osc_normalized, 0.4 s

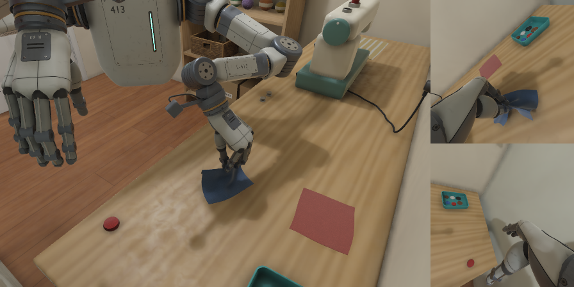R 527 -67 259, 0 0 -100, 100 0 0, 96, tips 15 -12 123, 21 106 124, 4 106 125, -13 107 122, -28 104 102. L 428 197 54, -5 -4 -100, -71 -70 6, 0, tips 14 -38 126, 22 -49 125, 3 -48 127, -13 -47 122, -27 -49 110. Camera 890 78 506, -76 14 -63, 17 98 1

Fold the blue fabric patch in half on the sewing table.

[0.000, 0.000, 0.000, 0.000, 0.000, 0.000, -1.00, 0.000, 0.000, 0.000, 0.000, 0.000, 0.000, 0.000, 0.000, 0.000, 0.000, 0.000, 0.000, 0.000, 0.000, 0.000, 0.039, -0.005, -0.117, -0.044, 0.020, 0.000, 1.00, 0.000, 0.000, 0.000, 0.000, 0.000, 0.000, 0.000, 0.000, 0.000, 0.000, 0.000, 0.000, 0.000, 0.000, 0.000]
